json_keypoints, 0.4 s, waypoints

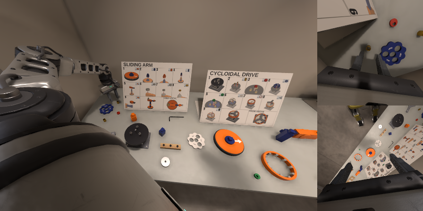R 341 -18 613, 0 0 -100, 0 100 0, 110. L 308 643 45, 0 -5 -100, -100 3 0, 36. Base. Head 41 46. Camera 101 53 534, 52 46 -72, 66 -75 0
{"right": {"points": [341.3, -17.7, 732.8, 341.3, -82.6, 612.8, 341.3, 47.4, 612.9]}, "left": {"points": [307.9, 648.7, 165.1, 279.9, 643.6, 45.3, 335.8, 642.0, 45.3]}, "base": [0.0, 0.0, 0.000], "head": [0.721, 0.800]}

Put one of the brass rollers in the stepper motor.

{"right": {"points": [341.1, -17.6, 732.9, 341.2, -82.4, 612.8, 341.2, 47.6, 612.9]}, "left": {"points": [319.1, 638.0, 165.1, 290.8, 633.3, 45.3, 346.6, 629.3, 45.3]}, "head": [0.720, 0.799]}
